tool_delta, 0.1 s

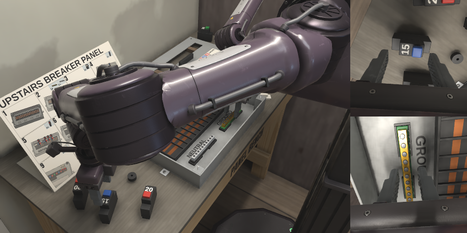R 194 707 849, 0 100 0, -80 0 59, 28. L -190 644 471, 0 100 0, 13 0 99, 60. Base. Camera 1572, -1 65 76, 100 1 0

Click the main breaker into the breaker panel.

R483509473500500500500 L500500500 B500500500
